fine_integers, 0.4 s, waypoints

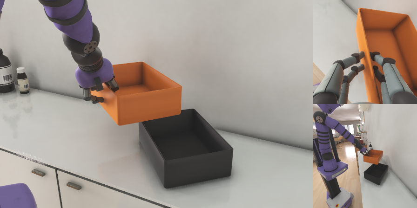R 357 375 1012, 20 62 -76, 97 -2 24, 0, tips 18 -6 145, 18 7 147, -18 6 146, -18 -8 146. Camera 257 -518 1362, 25 88 -40, 96 -28 -1
35712,37495,101248,-18420,-19748,-9041,0,1826,-640,14525,1842,723,14660,-1842,637,14638,-1842,-762,14569

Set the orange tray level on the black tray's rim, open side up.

43572,29086,100661,-19897,-18758,-9546,0,1825,1601,13181,1842,-2871,12061,-1842,-2813,12196,-1842,2719,12187
